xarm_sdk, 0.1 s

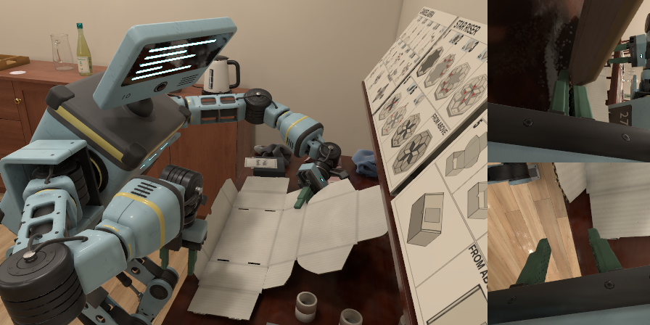R 338 -238 85, -7 0 -100, 100 1 -7, 50. L 580 73 94, -31 -86 -40, -56 -18 81, 3. Base. Camera 609 -874 669, -18 88 -43, 98 22 4
right.set_servo_cartesian([338.0, -237.7, 85.2, -176.2, -0.1, 90.5])
right.set_gripper_position(386)
left.set_servo_cartesian([580.1, 72.5, 94.4, 116.2, -25.4, -31.4])
left.set_gripper_position(23)
base.move(0.0, 0.0, 0.0)

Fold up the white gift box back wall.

right.set_servo_cartesian([338.1, -237.5, 85.4, -176.2, -0.1, 90.5])
left.set_servo_cartesian([579.2, 73.1, 98.5, 122.3, -32.2, -36.4])
left.set_gripper_position(0)
base.move(-0.1, 0.0, 0.0)
